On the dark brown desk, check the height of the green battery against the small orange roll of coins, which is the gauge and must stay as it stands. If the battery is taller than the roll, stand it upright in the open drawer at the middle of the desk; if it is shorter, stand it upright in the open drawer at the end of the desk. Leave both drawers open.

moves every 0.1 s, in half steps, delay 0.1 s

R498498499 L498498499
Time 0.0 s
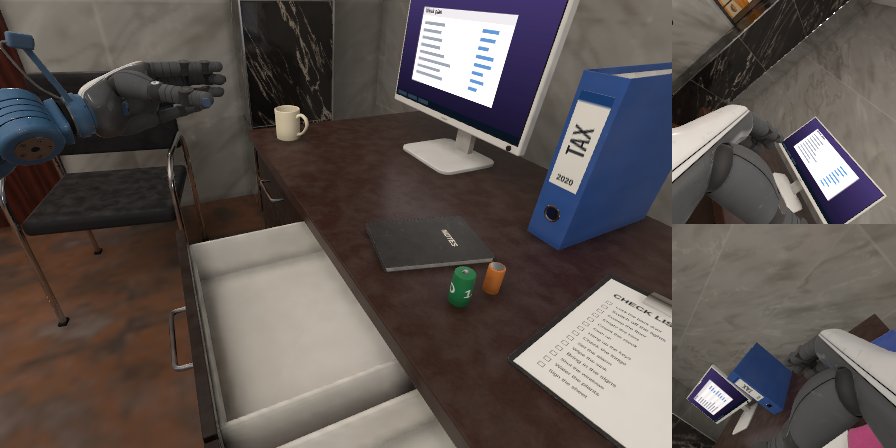C533 R586540271471509595595495529136t521485675i530648677m506649678r482650673l460647646e489565140 L445535418599500516516507401136t521515675i530352677m506351678r482350673l460353646e304575320

L511500488t500499500r500503500l500502501
L532506474499500504500t500493502i500503501m500502500r500506500l500504502
L556512459499502512500t500499500i500501500r500501500l500501500
L570514450497504520500t500498501i500504501m500505500r500502500l500501501e534510541
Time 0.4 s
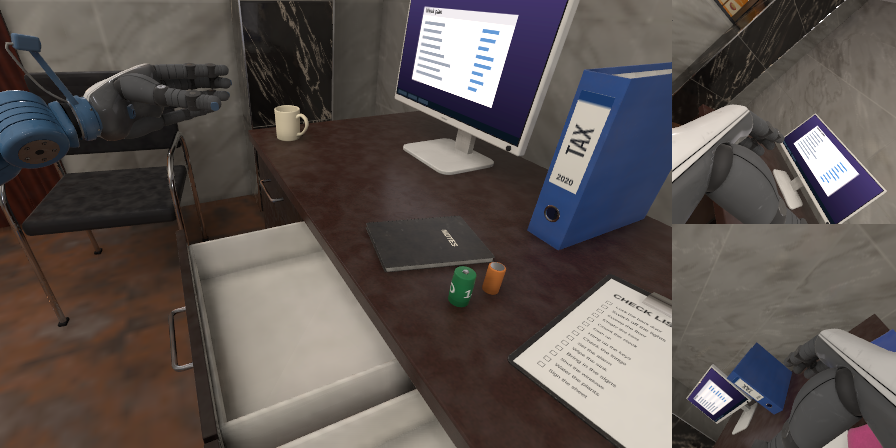C533 R586540271471509595595495530136t521485675i530648677m506649678r482650673l460647646e489565140 L450537415599503516515507401136t521512676i530353677m506352678r482354673l460356647e307577320

L576514445498504526500t500496500i500506500m500505500r500505500e538504559
L579514442497504528500m500505500r500505500e547504568
L582516441497506528500t500495500i500505500m500505500r500505500l500503502e559506572
L583516442498506529500t500496500i500504500m500505500r500504500l500505503e571506576
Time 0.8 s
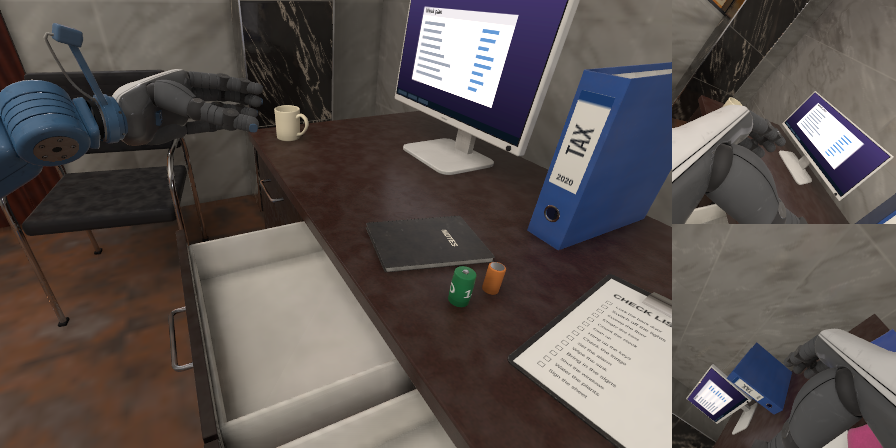C533 R586540271471509595595495530136t521485675i530648677m506649678r482650673l460647646e489565140 L467541403597520513512507401127t522507677i530360678m506358678r482358673l460356648e316580328

L582516444497506530500t500495500i500505500m500505500r500505500l501507503e584506575
L582516444497506530500t500496500i500504500m500505500r500505500l500503502e596506569
L583516442496506529500t500495500i500505500m500505500r500505500e607506560
L583516442496506529500t500499500i500501500m500501500r500504500e618506553
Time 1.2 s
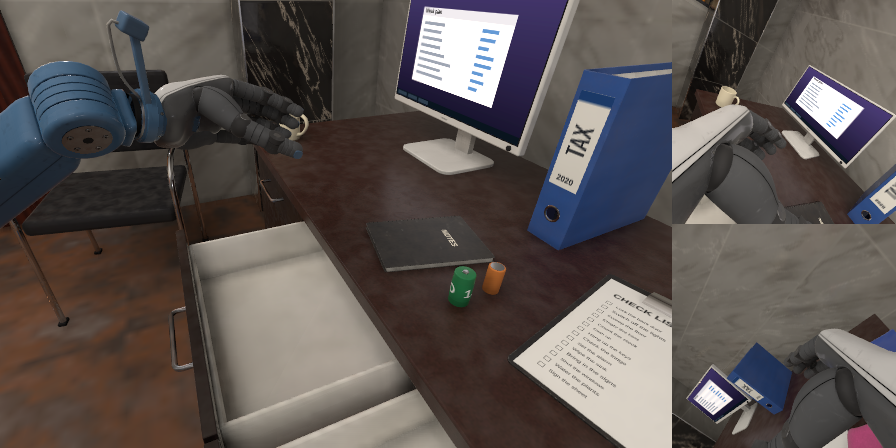C533 R586540271471509595595495530136t521485675i530648677m506649678r482650673l460647646e489565140 L485547391591540510508507401115t522502677i530366678m506364678r482365673l460362651e334583341

L582516444496508529500t500488501i500507501m500503500r500505500l500503501e625504543
L584516445496508529500t500499500i500502500m500502500r500502500l500502501e630502530
L584518445497506528500t500497500i500504500m500505500r500504500l500503501e632498517
L584520445497506528500t500499499i500503499m500505500r500505500l500504501e631494508
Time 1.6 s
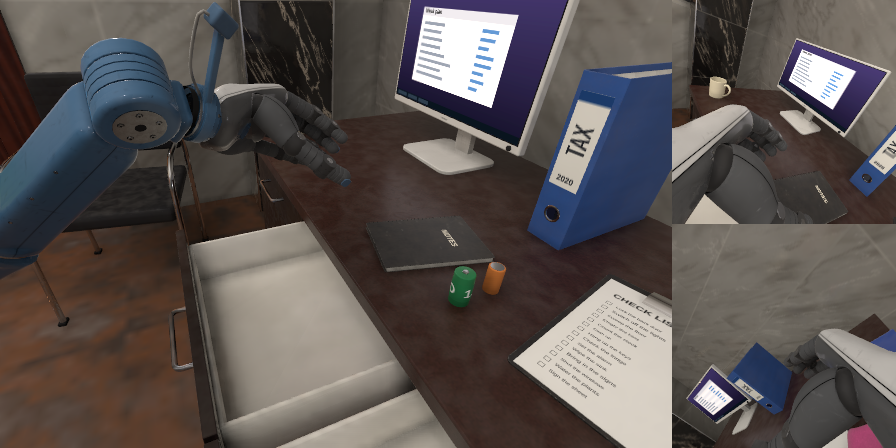C533 R586540271471509595595495530136t521485675i530648677m506649678r482650673l460647646e489565140 L504552379581558506504504400105t522495677i530371678m506368678r482369673l461368653e360584349

L582524447496506529500i500504500m500505500r500505500l500503501e630492500
L584526448496506529500t500496500i500505500m500505500r500505500l500503501e626486492
L583532449497506528500t500495500i500506500m500505500r500505500l500505501e617484487
L578536453495504526500t500495500m500505500r500505500l500506501e606482482
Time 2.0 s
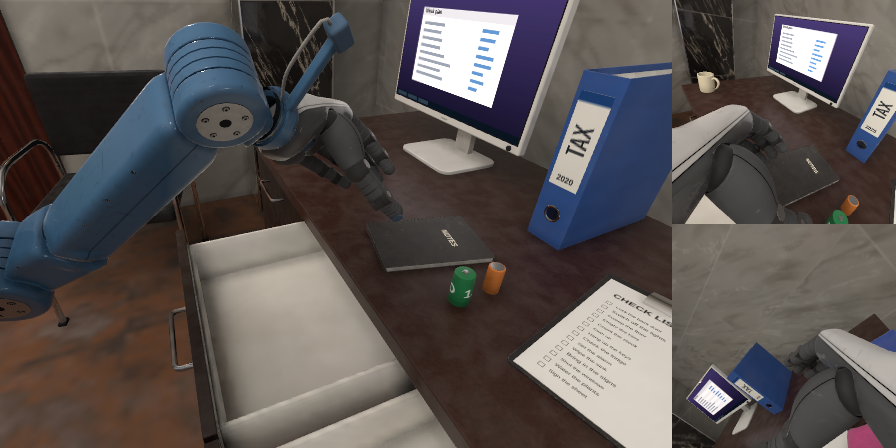C533 R586540271471509595595495530136t521485675i530648677m506649678r482650673l460647646e489565140 L522559367567574502500502400095t522492677i530376678m506374678r482376672l461372654e387583348

L568540459497504520500t500496500i500503500m500505500
L557540468499504512500t500492500i500505500m500503500
L541542478498502506500t500485500i500509500m500504500
L527540488t500498500i500501500m500501500
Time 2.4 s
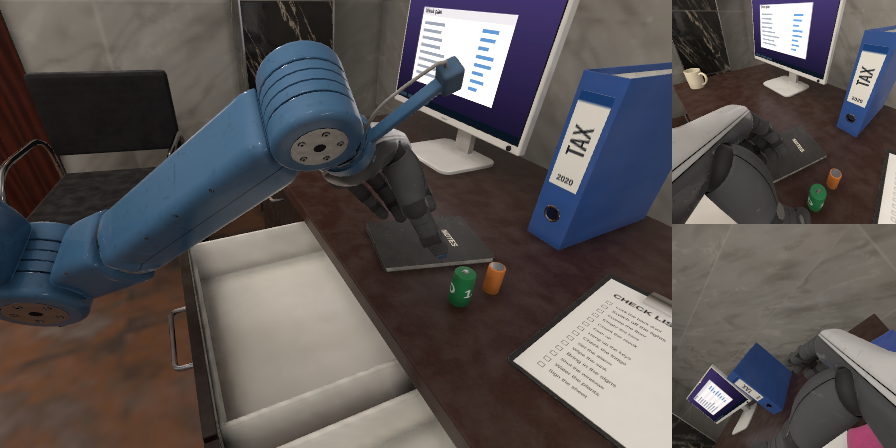C533 R586540271471509595595495530136t521485675i530648677m506649678r482650673l460647646e489565140 L536569358556583499497501400082t522484677i530383678m506380678r482380672l461377655e405580344

L514530495t499505500i500496500
L503514500
Lt500504500
hold
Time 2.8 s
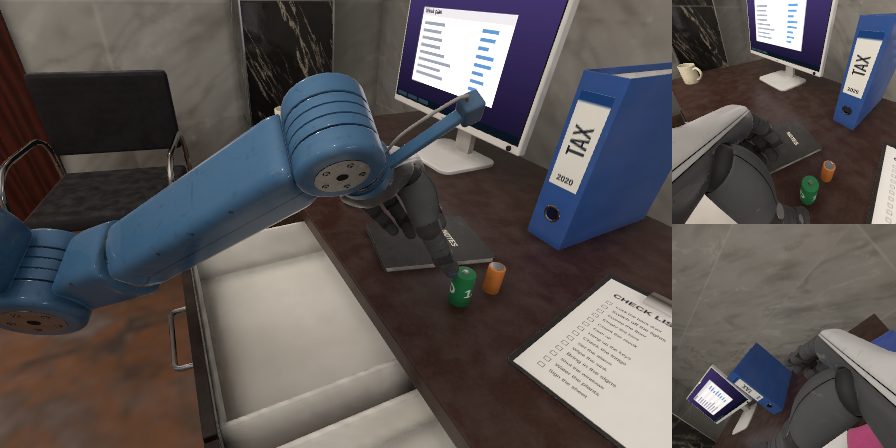C533 R586540271471509595595495530136t521485675i530648677m506649678r482650673l460647646e489565140 L539574357556583498497500400083t521485677i530381678m506381678r482380672l461377655e407581341

hold
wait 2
L495496504
hold
hold
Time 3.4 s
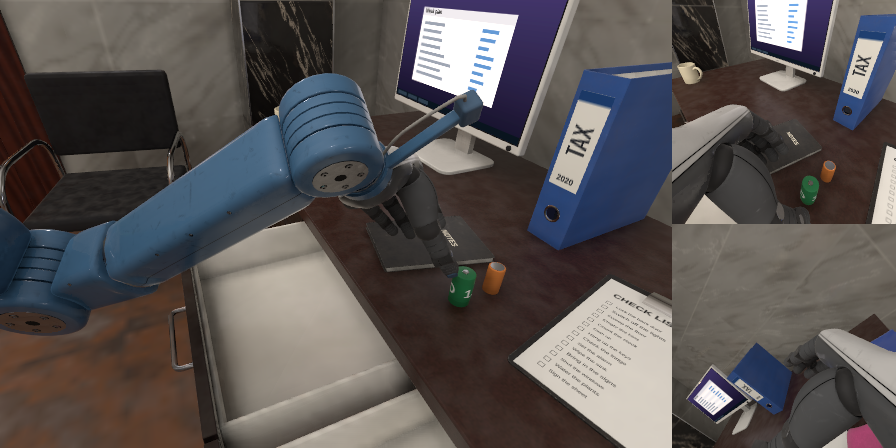C533 R586540271471509595595495530136t521485675i530648677m506649678r482650673l460647646e489565140 L539574357556583498497500400084t521486677i530381678m506381678r482380672l461377655e406581341

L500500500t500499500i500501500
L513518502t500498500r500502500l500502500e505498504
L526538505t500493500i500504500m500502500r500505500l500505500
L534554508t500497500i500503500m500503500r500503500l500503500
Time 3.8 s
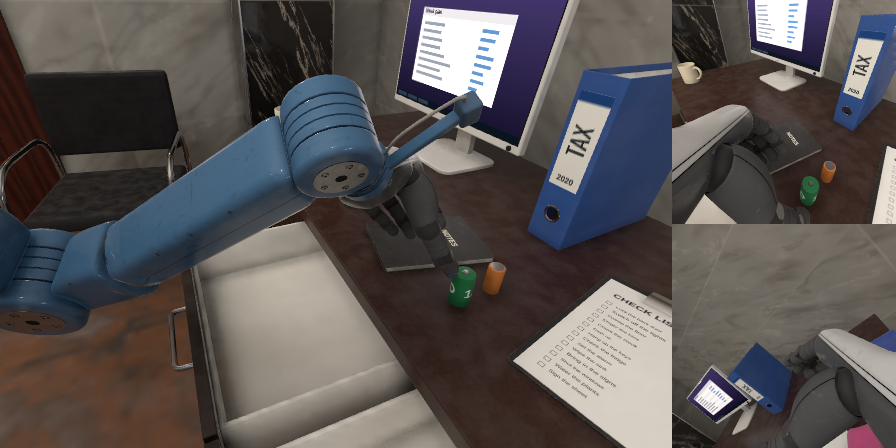C533 R586540271471509595595495530136t521485675i530648677m506649678r482650673l460647646e489565140 L540575357556583498497500400083t521485677i530381678m506381678r482380672l461378655e407581341

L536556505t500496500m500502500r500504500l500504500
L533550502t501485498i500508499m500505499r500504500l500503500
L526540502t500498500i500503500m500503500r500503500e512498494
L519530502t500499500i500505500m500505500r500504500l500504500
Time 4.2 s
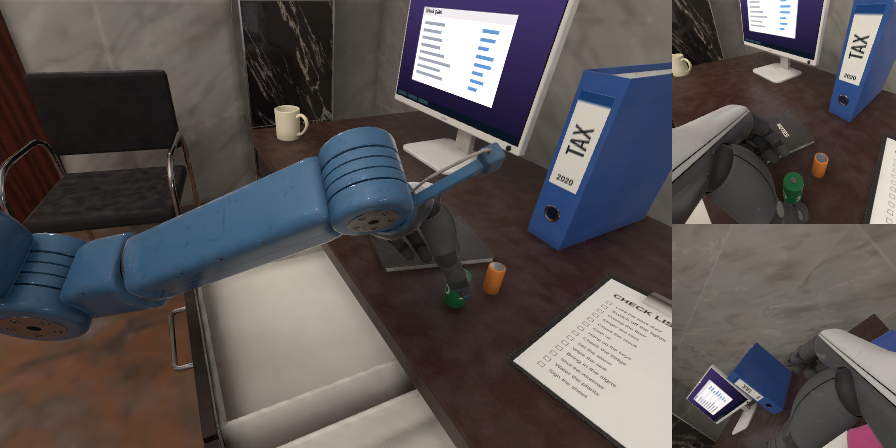C533 R586540271471509595595495530136t521485675i530648677m506649678r482650673l460647646e489565140 L548587358556583498497499400071t522477676i530386678m506384678r482386673l461383655e409581339

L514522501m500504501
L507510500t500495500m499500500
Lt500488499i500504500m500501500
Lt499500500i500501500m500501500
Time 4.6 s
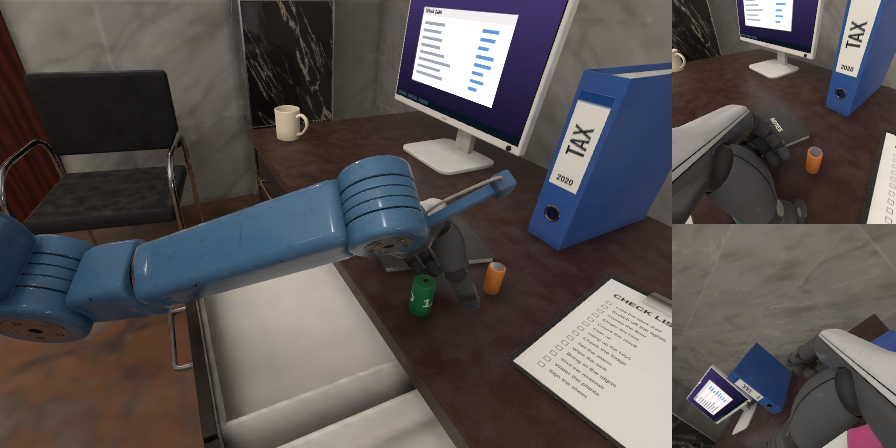C533 R586540271471509595595495530136t521485675i530648677m506649678r482650673l460647646e489565140 L552593358556583498497500400064t522475676i530391678m506389678r482389673l461387655e410581338

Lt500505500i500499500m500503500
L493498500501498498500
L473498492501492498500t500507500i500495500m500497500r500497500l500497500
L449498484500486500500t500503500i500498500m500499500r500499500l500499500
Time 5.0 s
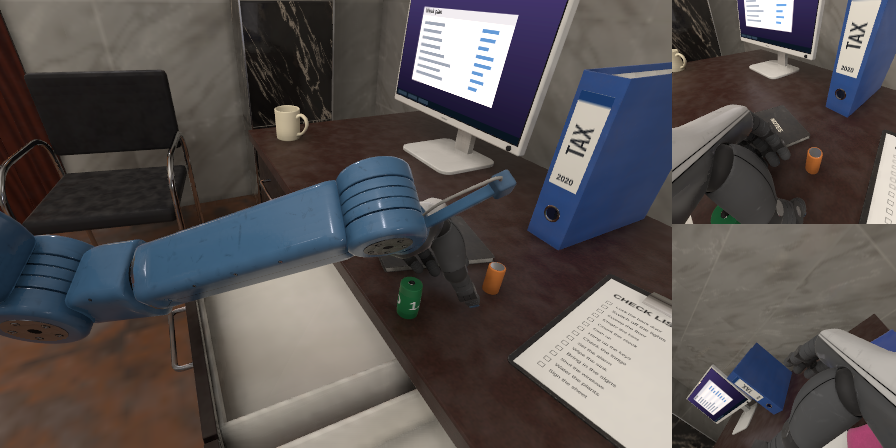C533 R586540271471509595595495530136t521485675i530648677m506649678r482650673l460647646e489565140 L552592358556583499498500400063t521475676i530391678m505391678r482389673l461387655e409581338

L435500476500482500500t500505500i500496500m500496500r500496500l500496500e474518478
L432500477500482500500t500501500i500499500m500499500r500499500l500499500
L439500482500484500500
L448500483499490502500t500497500i500502500m500502500r500502500l500501500
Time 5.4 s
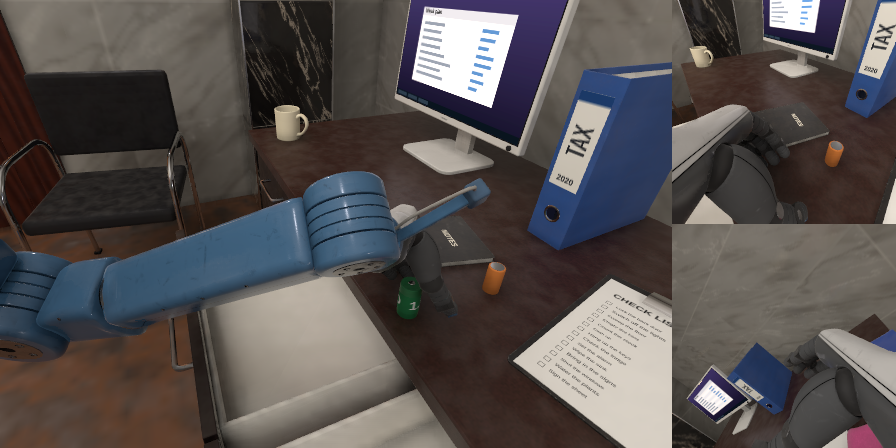C533 R586540271471509595595495530136t521485675i530648677m506649678r482650673l460647646e489565140 L539592354557582506510500400071t521480676i530387678m505387678r482386673l461384655e403586333

L460500487499494502500t500498500i500501500m500501500r500504500l500503500
L469502492t500492500i500503500m500502500r500503500
Lt500499500i500501500r500501500l500501500
L493500500t500498500i500502500l500501500
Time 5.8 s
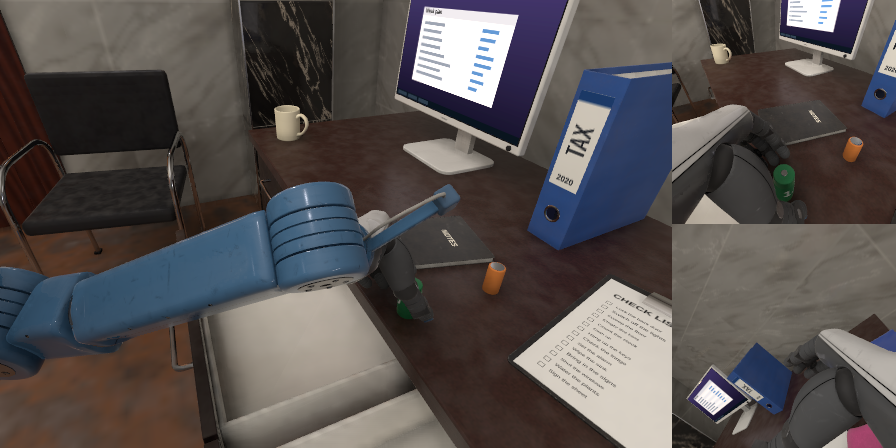C533 R586540271471509595595495530136t521485675i530648677m506649678r482650673l460647646e489565140 L531592352556582508515500401066t521476676i530389678m506389678r482389673l461387655e397588330

Lt500502500m500501500
Lm500501500r500501500
Lt500499500i500501500m500502500r500502500l500501500
Lt500496500i500504500m500505500r500505500l500505500
L497500500t500492500i500508500m500508500r500508500l500508500
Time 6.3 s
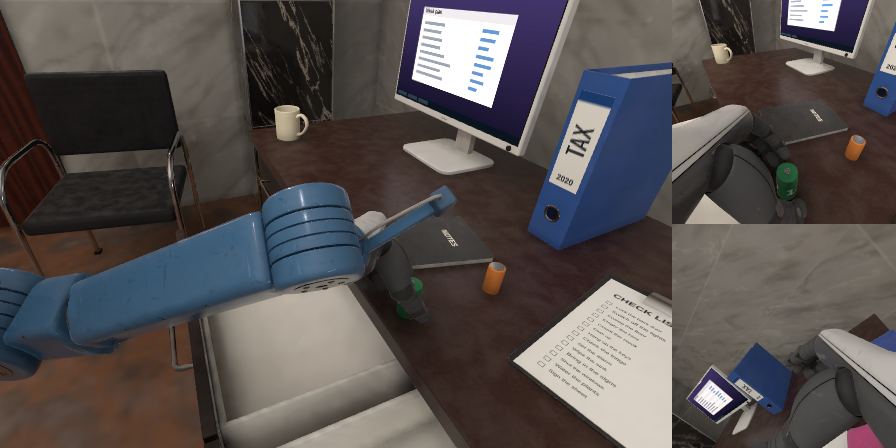C533 R586540271471509595595495530136t521485675i530648677m506649678r482650673l460647646e489565140 L530593352556583508515500401063t521475676i530391678m506391678r482391673l461388655e397588330

Lt500490500i500510500m500510500r500510500l500510500
Lt500490500i500511500m500510500r500510500l500510500
Lt500491500i500510500m500510500r500510500l500511500
Lt500491500i500510500m500511500r500511500l500511500
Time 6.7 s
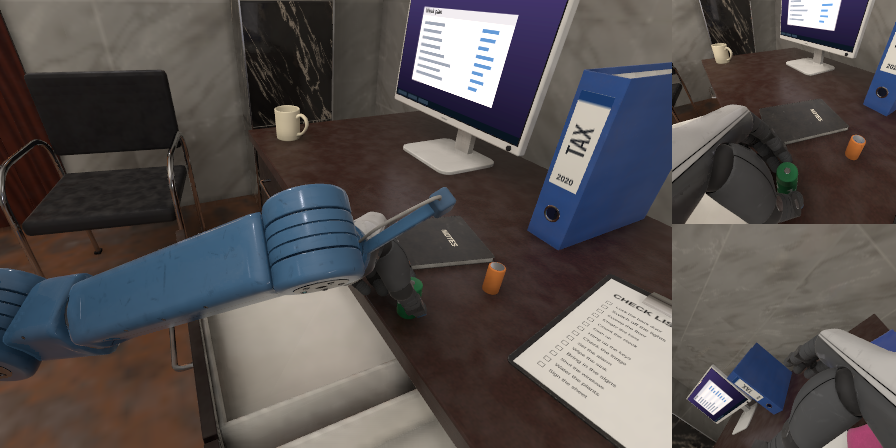C533 R586540271471509595595495530136t521485675i530648677m506649678r482650673l460647646e489565140 L530593351556583508515500401039t521464676i530403678m506403678r482403673l460401655e397589330

Lt500491500i500504500m500505500r500505500l501505500
Lt500497500i500505500m500505500r500505500l501505500
Lt500498499i500502499m500502499r500504500
Lt501492497i500506498m500504498l500503500
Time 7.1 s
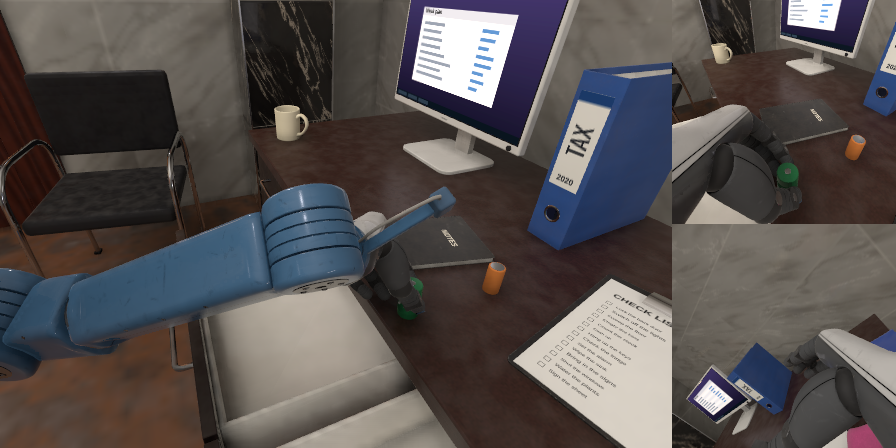C533 R586540271471509595595495530136t521485675i530648677m506649678r482650673l460647646e489565140 L530593351556583508515500401028t521459677i530410678m506410679r482412673l461410655e397589330

Lt501483495i500508498m500505498
L499496502t501482495i500508498e506496509
L497478500i499509497m501506498r500502500l500501500
L496456502i499511497m501507498l500502500
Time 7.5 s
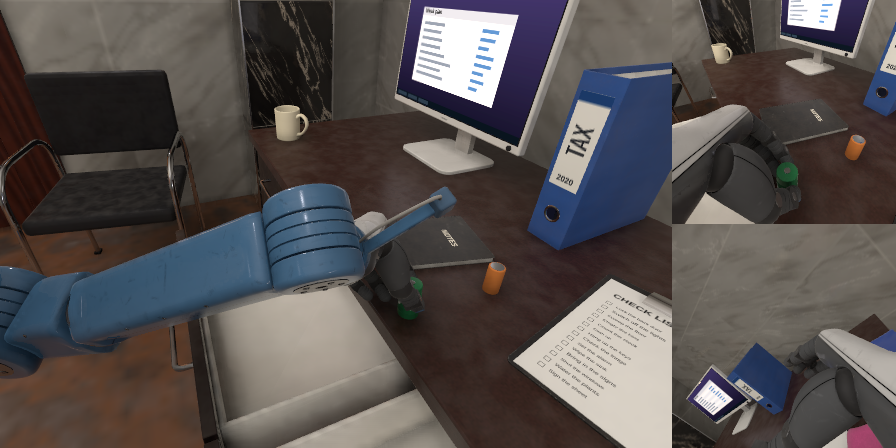C533 R586540271471509595595495530136t521485675i530648677m506649678r482650673l460647646e489565140 L530592352556583508515500401025t521457676i530410678m505410678r483414673l461412655e397588330

L492436504
L486428509t502483496e525486516
L480432513e519486522
L476446515
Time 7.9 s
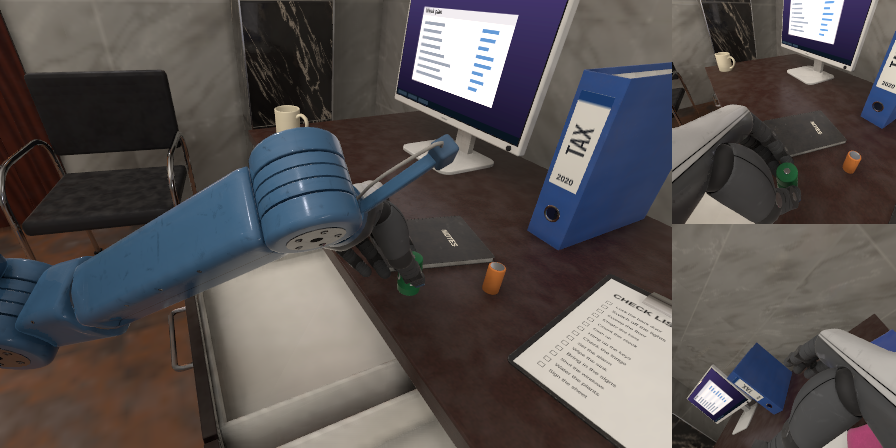C533 R586540271471509595595495530136t521485675i530648677m506649678r482650673l460647646e489565140 L528579353556582509515500401025t521457676i530410678m506411679r483416673l461414655e401587332

L484470511
L495488504
hold
hold
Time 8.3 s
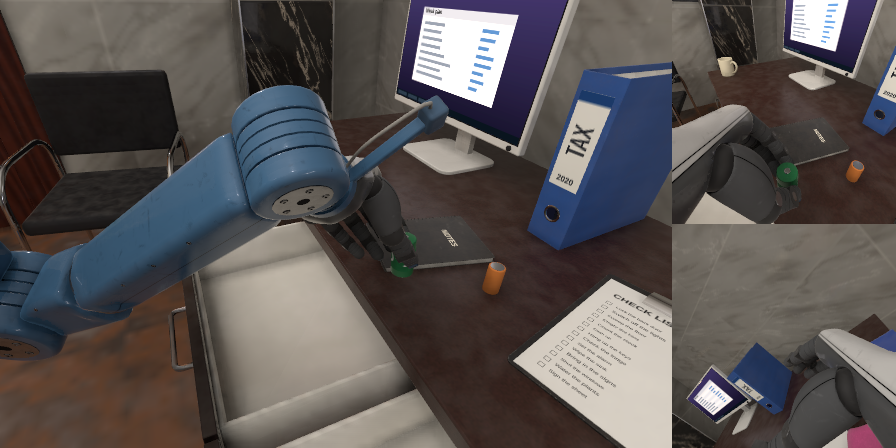C533 R586540271471509595595495530136t521485675i530648677m506649678r482650673l460647646e489565140 L526574354556583508515500401025t522457676i530410678m506411679r483416673l461414655e402585335

hold
hold
L472496514
L446496529
L423498542500498500500e437506528
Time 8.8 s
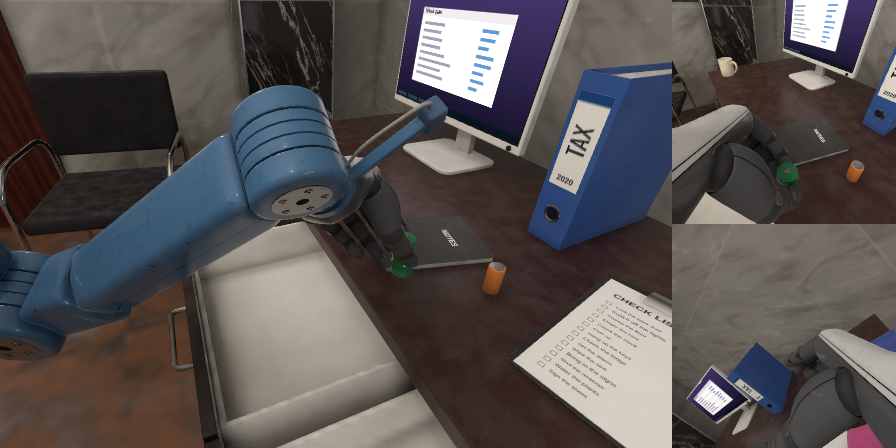C533 R586540271471509595595495530136t521485675i530648677m506649678r482650673l460647646e489565140 L524574355556583508515500401025t522457676i530410678m506411679r483416673l461414655e400586335

L411500549500496500500e424506531
L407506551500496500500e415506527
L408518549500496500500e409504522
L417538548502494501500e403502513
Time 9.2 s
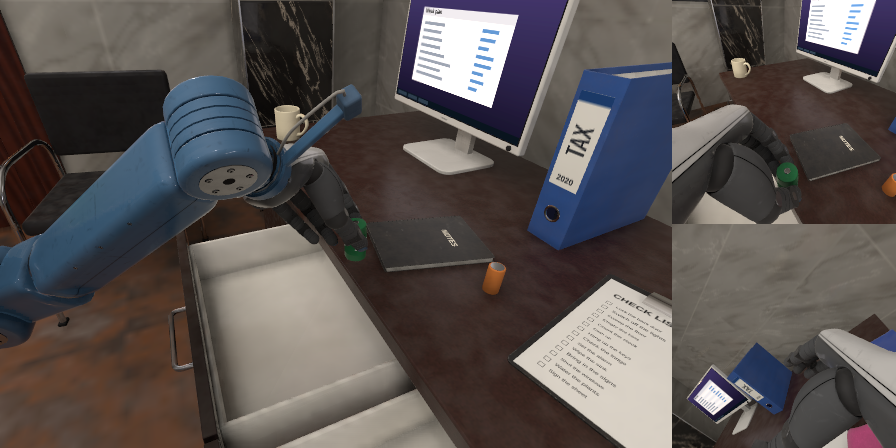C533 R586540271471509595595495530136t521485675i530648677m506649678r482650673l460647646e489565140 L506575365556582509517500401025t522457676i530410678m506411679r483416673l461414655e383587341

L428560543502494501500e405502504
L445578534500494500500e415502494
L462592524500494500500e431504486
L482600514502494501500e454504478
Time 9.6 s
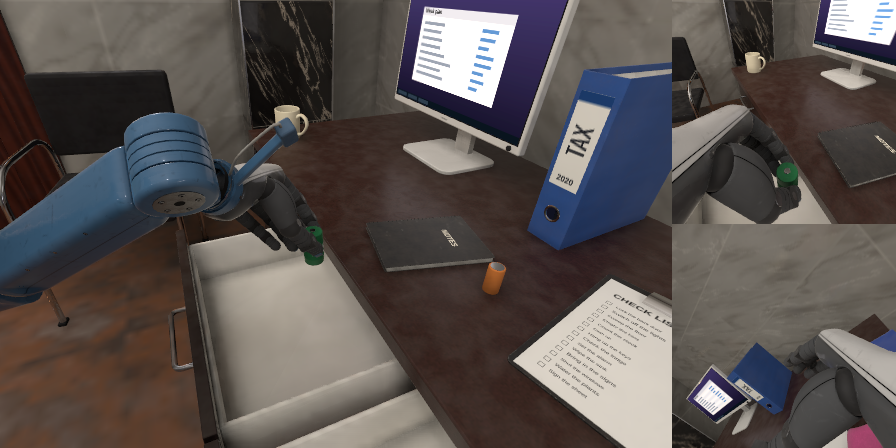C533 R586540271471509595595495530136t521485675i530648677m506649678r482650673l460647646e489565140 L491587374555582511520500402025t522457676i530410678m506411679r483416673l461414655e362588342

L494604508502494501500e472506474
L502600504e484508475
L504592501e488508479
L503582500e493506482
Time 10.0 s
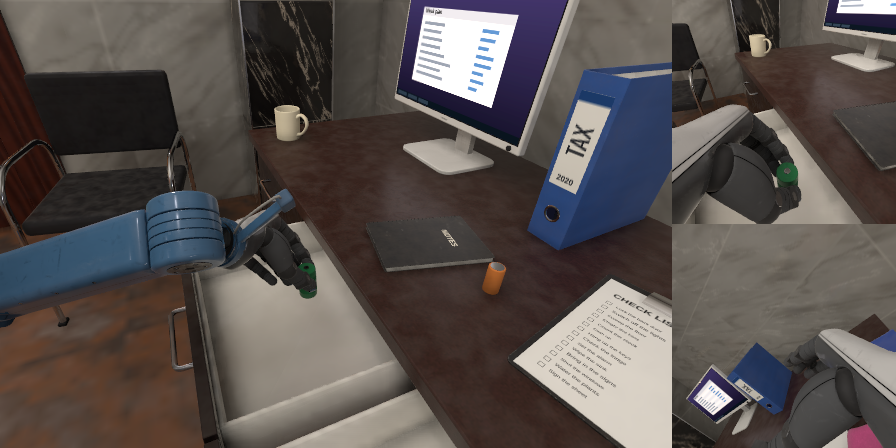C533 R586540271471509595595495530136t521485675i530648677m506649678r482650673l460647646e489565140 L489609377555583513523500403025t522457676i530410678m506411679r483416673l461414655e353589337

L502574501e498504486
L502566501e501504488
L503556500e506504489
L503546500e507504490
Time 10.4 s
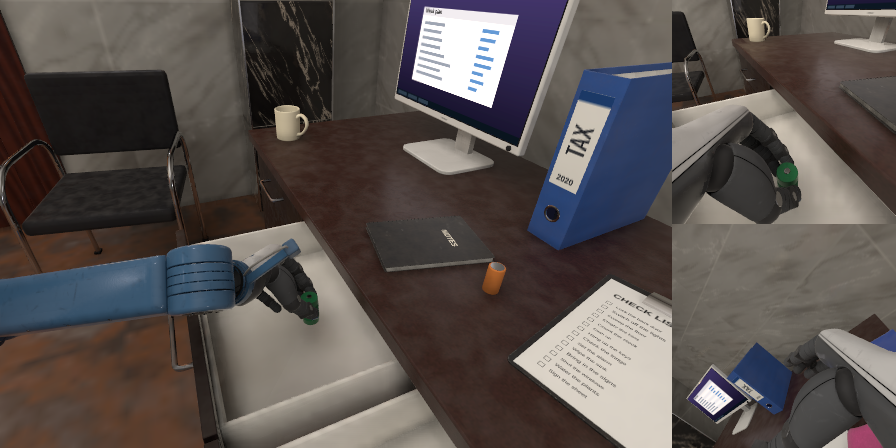C533 R586540271471509595595495530136t521485675i530648677m506649678r482650673l460647646e489565140 L490626377555583513523500403025t522457676i530410678m506411679r483416673l461414655e351590334

L501538498e508504493
L501528498
L500518500
L500508500
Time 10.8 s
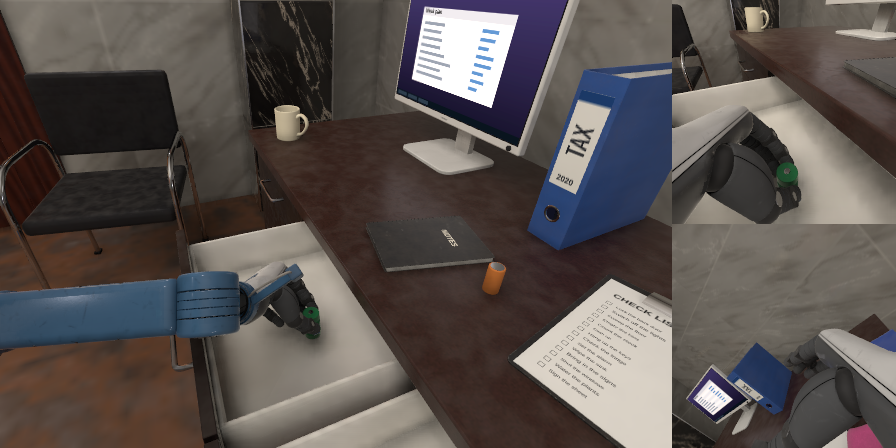C533 R586540271471509595595495530136t521485675i530648677m506649678r482650673l460647646e489565140 L490636377555583513523500403025t522457676i530410678m506411679r483416673l461414655e351590332

L497504500
hold
hold
L497502500t500488497i500508498m500505498
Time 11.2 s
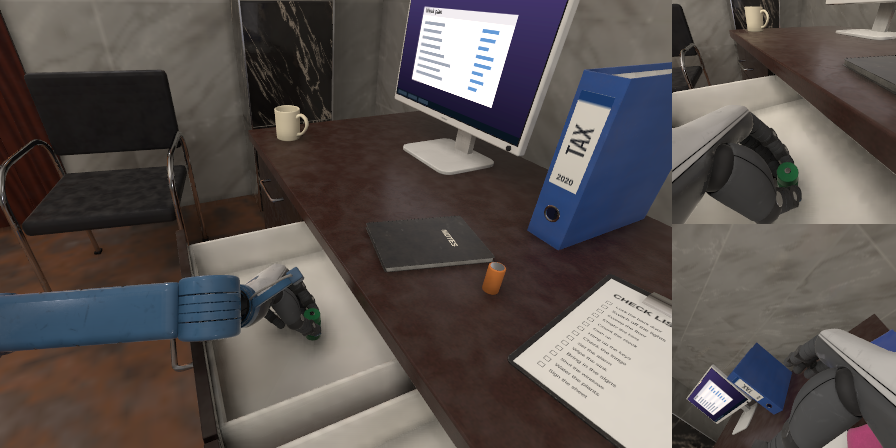C533 R586540271471509595595495530136t521485675i530648677m506649678r482650673l460647646e489565140 L491636377555583514524500403025t522457676i530410678m506411678r483416673l461414655e351590332

L497500500t500496499i500503499m500502499
Lt500501500i500499500m500499500
L498500499r500499500l500499500
Li500499500m500499500r500498500l500498500
L498496499t500501500i500499500m500499500r500498500l500498500
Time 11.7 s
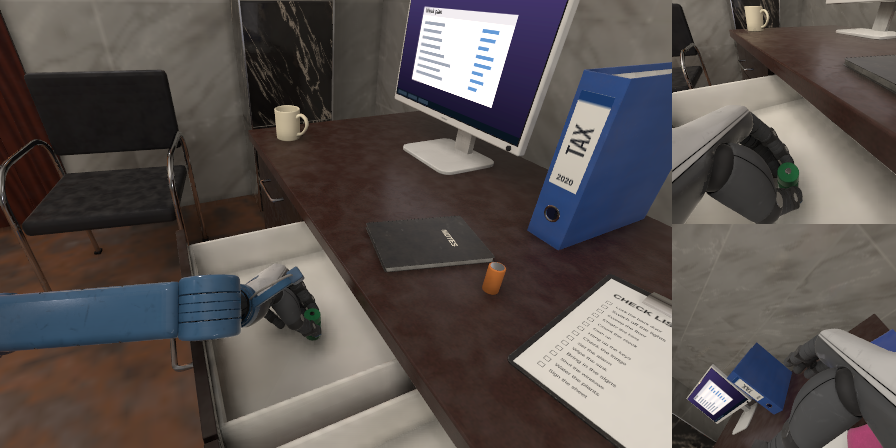C533 R586540271471509595595495530136t521485675i530648677m506649678r482650673l460647646e489565140 L491636377555583513524500403028t523459677i530409678m506410678r483416673l461413655e351590332

L496480499t500503500i500497500m500497500r500496500l500496500
L494460498t499507500i499493500m500491500r500492500l500492500
L492436497t499509500i500491500m500490500r500487500l501487500e502496514
L491420496t499510500i500490500m500490500r500484500l500486500e504494518
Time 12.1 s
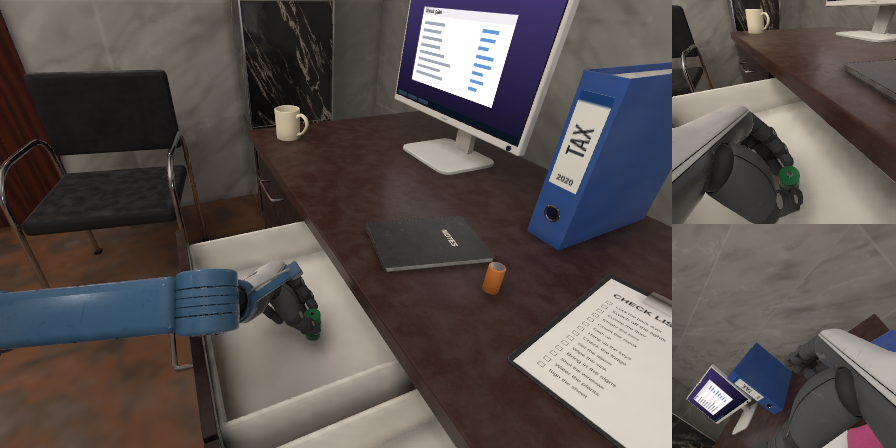C533 R586540271471509595595495530136t521485675i530648677m506649678r482650673l460647646e489565140 L490632377555583513524500403036t522462677i530405678m506406678r482411673l461408655e351590332

L489410494t500510500i500490500m500491500r500486500l500485500e507494518
L486404492t500499500i500501500m500501500r500498500l499498500e508496516
L482400491t500499500i500501500m500501500r500499500l500499500e508496516
L477400490t500502500i500498500m500498500r500497500l500497500e510494517
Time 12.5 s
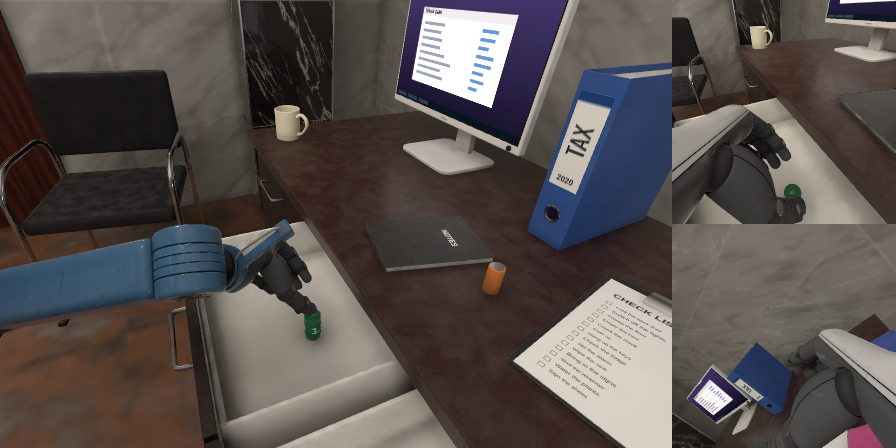C533 R586540271471509595595495530136t521485675i530648677m506649678r482650673l460647646e489565140 L488614375555583514524500403057t521473677i530394678m506395678r482395673l461392655e351589335

L472402487t500508500i500492500m500492500r500492500l500492500e510494517
L471406486t500510500i500490500m500490500r500490500l500490500e511496516
L470416487t500511500i500490500m500489500r500490500l501492500e512496514
L473426490t500511500i500490500m500489500r500489500l501493500e514496515
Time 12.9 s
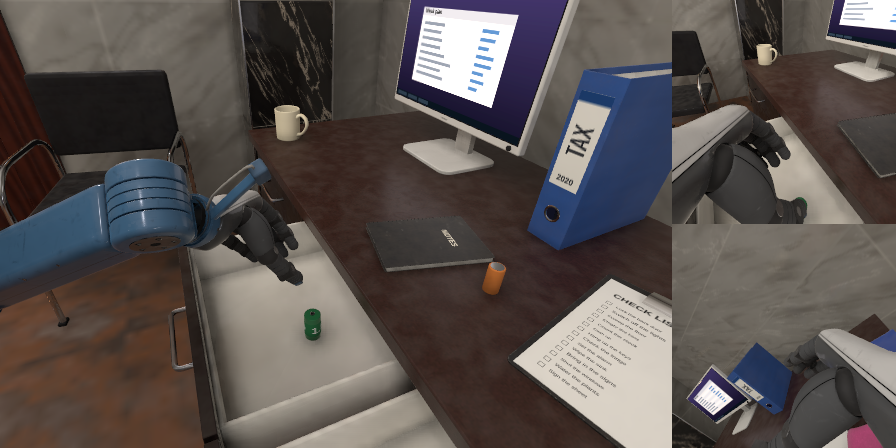C533 R586540271471509595595495530136t521485675i530648677m506649678r482650673l460647646e489565140 L482593373555582514524500403067t521477677i530389678m506390678r482389673l461386655e351588338

L477438490t500510500i500491500m500491500r500491500l500491500e515498514
L483452492
L491472496l500496499
hold
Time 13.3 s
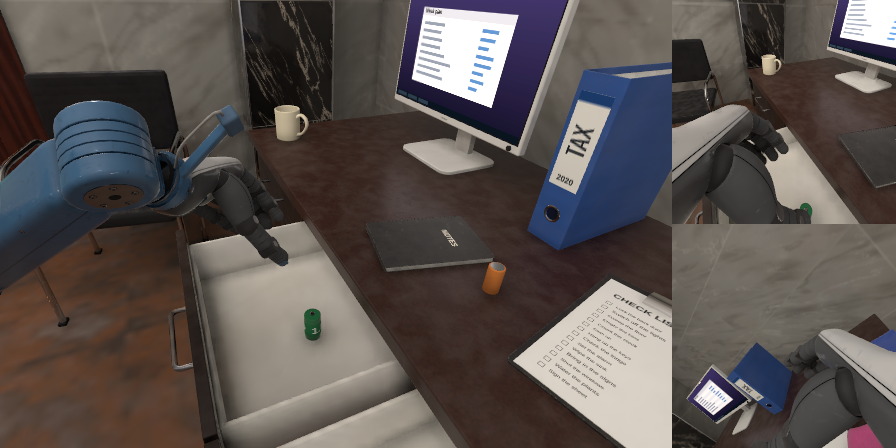C533 R586540271471509595595495530136t521485675i530648677m506649678r482650673l460647646e489565140 L477580371555582514524500403091t521490677i530378678m506378678r482377673l461374655e353587341

hold
hold
hold
hold
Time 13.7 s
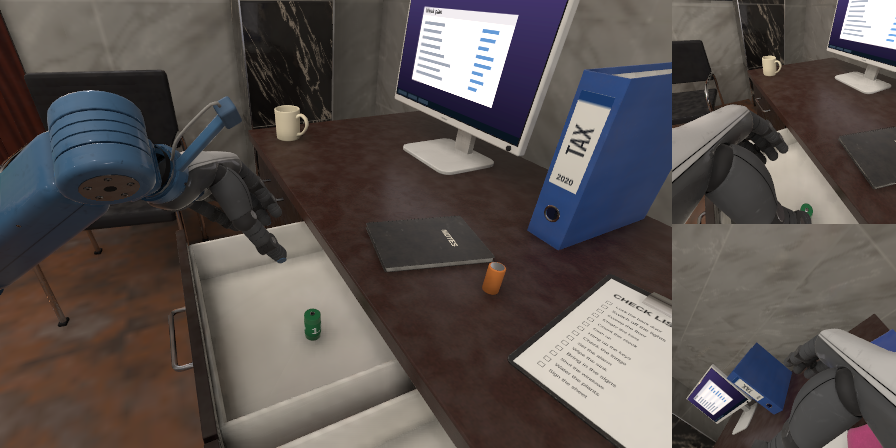C533 R586540271471509595595495530136t521485675i530648677m506649678r482650673l460647646e489565140 L477579371555583514524500403092t521491677i530377678m506377678r482376673l462378656e354587341

L498498499
hold
L498498499
hold
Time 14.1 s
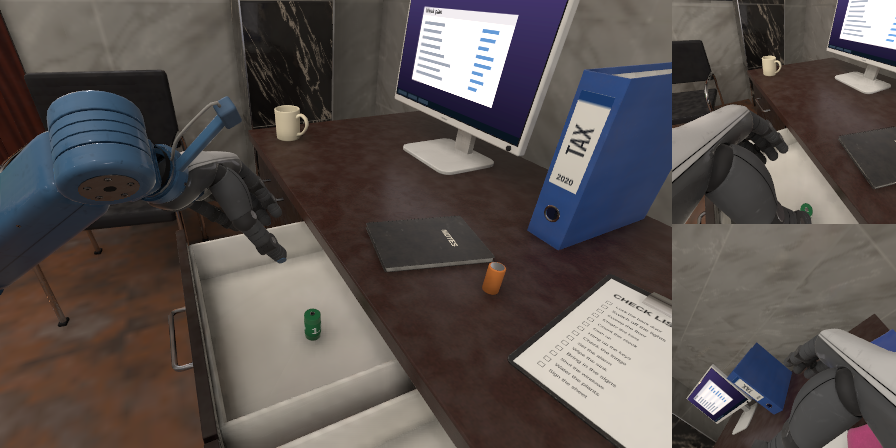C533 R586540271471509595595495530136t521485675i530648677m506649678r482650673l460647646e489565140 L477579371555583514524500403092t521491677i530377678m506377678r482376673l462378656e354587341

hold
hold
hold
hold
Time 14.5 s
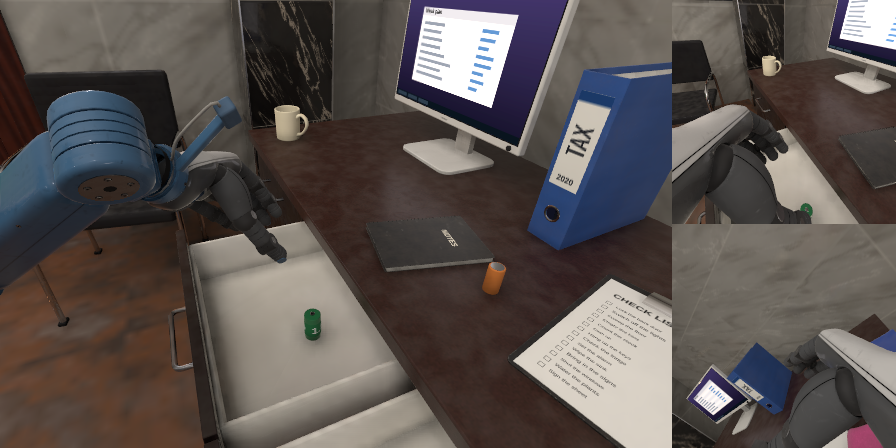C533 R586540271471509595595495530136t521485675i530648677m506649678r482650673l460647646e489565140 L477579371555583514524500403092t521491677i530377678m506377678r482376673l462378656e354587341

done
